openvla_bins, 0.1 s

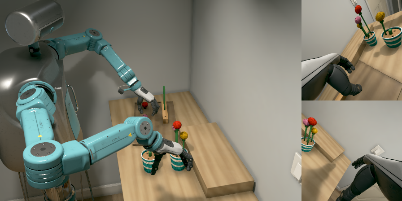R 66 227 1054, 3 87 50, 97 -14 18, 96, tips 15 -12 123, 21 106 124, 4 106 125. L -16 60 1615, 4 87 49, -95 -11 28, 47, tips 15 -16 124, 24 -77 125, 7 -78 125. Base. Camera 1849, -3 -87 -50

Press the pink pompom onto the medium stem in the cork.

128 128 128 128 128 128 255 128 128 128 128 128 128 128 128 128 126 125 146 127 117 123 125 128 128 128 128 128 128 128 128 128 128 128 128
